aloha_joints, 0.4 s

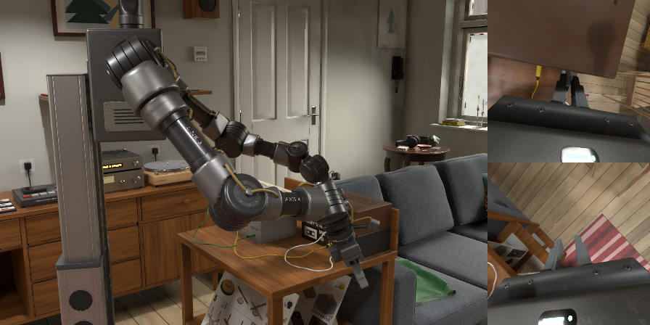R joints 32 24 -37 72 -44 -57 82, 611 -271 99, 40 -5 -92, -12 -99 0, 24. L joints 45 5 -45 50 -30 -53 96, 693 108 124, 45 -4 -89, 39 -89 24, 11. Torso joints 936. Base. Camera 149 -1379 645, 14 97 -20, 99 -15 -1
[0.777, 0.089, -0.788, 0.868, -0.532, -0.928, 1.675, 0.10, 0.552, 0.422, -0.649, 1.257, -0.771, -1.003, 1.433, 0.22, 0.936, 0.000, 0.000, 0.000]

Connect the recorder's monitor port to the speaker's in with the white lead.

[0.777, 0.090, -0.785, 0.869, -0.539, -0.927, 1.671, 0.24, 0.554, 0.421, -0.650, 1.254, -0.770, -1.002, 1.432, 0.22, 0.936, 0.000, 0.000, 0.000]
